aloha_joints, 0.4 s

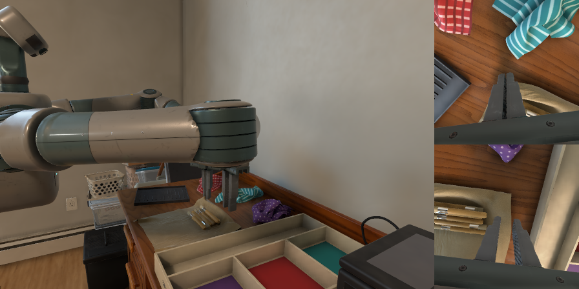R joints 98 49 -97 108 -86 87 -119, 581 -275 96, 0 0 -100, -4 -100 0, 22. L joints 101 5 -112 82 104 -71 106, 627 -51 40, 0 1 -100, 55 -84 0, 2. Torso joints 578. Base. Camera 158 -876 423, 52 84 -18, 85 -52 2
[1.765, 0.082, -1.962, 1.425, 1.820, -1.240, 1.847, 0.02, 1.711, 0.860, -1.700, 1.888, -1.497, 1.520, -2.079, 0.17, 0.578, 0.000, 0.000, 0.000]

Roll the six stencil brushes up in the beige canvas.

[1.764, 0.082, -1.962, 1.425, 1.820, -1.240, 1.846, 0.04, 1.671, 0.810, -1.707, 1.812, -1.522, 1.490, -2.067, 0.28, 0.578, 0.000, 0.000, 0.000]
